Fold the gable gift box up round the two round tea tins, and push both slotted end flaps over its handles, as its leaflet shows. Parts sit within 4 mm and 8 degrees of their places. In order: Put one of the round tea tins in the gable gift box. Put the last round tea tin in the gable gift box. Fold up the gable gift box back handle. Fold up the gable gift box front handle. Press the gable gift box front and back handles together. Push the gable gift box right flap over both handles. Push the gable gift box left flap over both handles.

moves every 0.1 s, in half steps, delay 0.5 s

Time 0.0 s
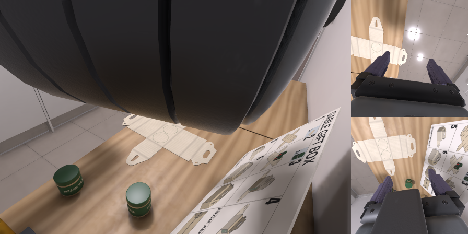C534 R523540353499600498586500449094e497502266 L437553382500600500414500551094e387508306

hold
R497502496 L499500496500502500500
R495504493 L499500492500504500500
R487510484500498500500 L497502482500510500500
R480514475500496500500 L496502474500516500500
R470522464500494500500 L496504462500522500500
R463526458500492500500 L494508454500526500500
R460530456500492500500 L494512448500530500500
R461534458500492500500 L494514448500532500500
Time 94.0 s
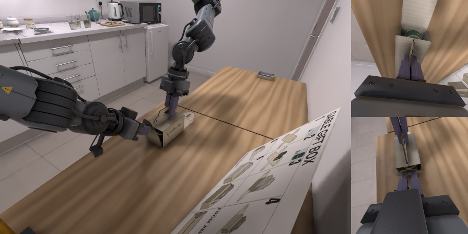C534 R480592359546563563581500441012e394502289 L496592384485597479581499442008e532510469

R508500513506500497500
R510500513505500495500
R509500515505500495500
R508500513505500495500
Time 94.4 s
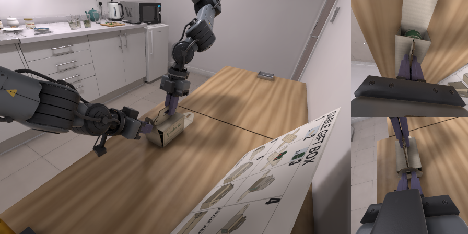C534 R482591362548559565581499441012e395503291 L497592384485597479581500442008e532510468

R510502513506500497500
R510502513506500497500
R508502511504500497500
R505502507504500497500
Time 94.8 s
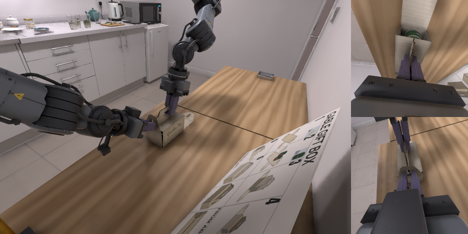C534 R484591364549555567581499441012e396505292 L497592384485597479581500442008e532510468

R503500506
R503500504502500498500
R501500504
hold
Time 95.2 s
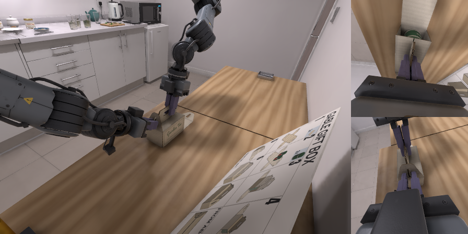C534 R486591367551551570581500441012e397508294 L497592384485597479581500442008e532510468

hold
R500502502
hold
R503504504
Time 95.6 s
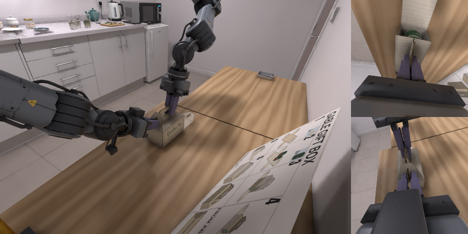C534 R487591368551549570581499441012e398508295 L497592384485597479581500442008e532510468

R503504506
R505504505
R505504505
hold
R503504506
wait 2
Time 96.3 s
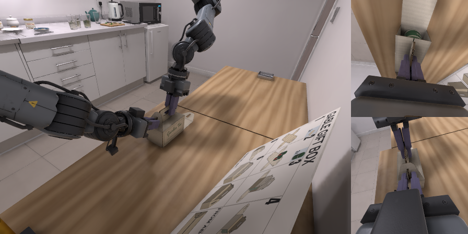C534 R487591368551549571581499441012e398509295 L497592384485597479581500442008e532510469

hold
hold
L498502500
hold
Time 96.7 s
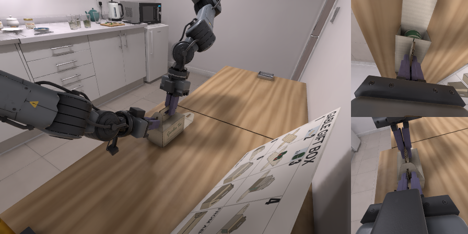C534 R487591368551549571581499441012e398509295 L497592384485597479581500442008e532510469

L498500500
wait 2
L498498498
hold
L498496500
L498494500
R500502502 L498494500
L498494498
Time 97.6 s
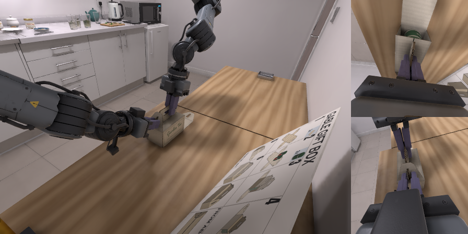C534 R487591368551549571581499441012e398509295 L497592384485597479581500442008e532510469

hold
hold
hold
R500502500
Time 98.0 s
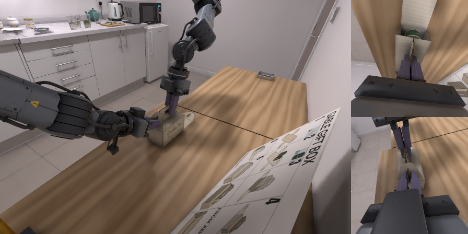C534 R487591369551549571581499442012e398509295 L497591385486597479581500442008e533510468

R497500496
R494496491
R490492486
R490490486
R490490487
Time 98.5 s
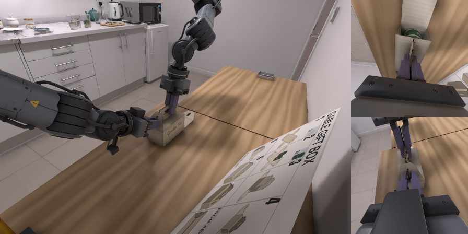C534 R487591369551549571581499441012e398509295 L497591385486597480581500442008e533510468

R492492489
R495496493
hold
R500500500
